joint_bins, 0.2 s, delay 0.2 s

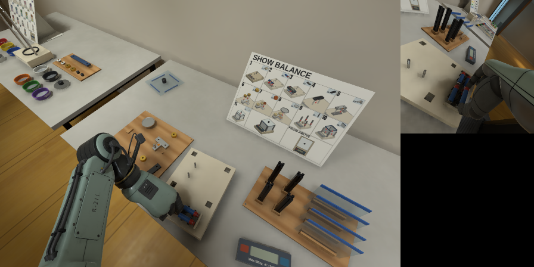R joints -61 10 77 -30 -109 124, 362 282 76, 0 0 -100, 39 -92 0, 28, tips 19 24 148, 19 89 150, 8 54 76, -14 52 67. Torso joints 790. Base. Camera 347 68 661, 34 50 -79, 80 -60 -3

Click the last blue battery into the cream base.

128 128 126 128 130 129 30 128 128 128 128 128 128 128 128 128 128 128 128 128 128 128 128
